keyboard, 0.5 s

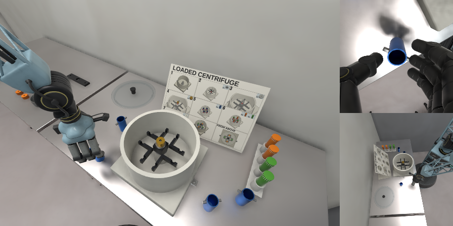R -298 542 317, 1 100 0, 32 0 -95, 48, tips 0 -37 176, 30 35 178, 0 34 179, -30 34 178. Camera 640, 1 74 68, 100 -1 0

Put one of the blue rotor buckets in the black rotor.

> f10 w1
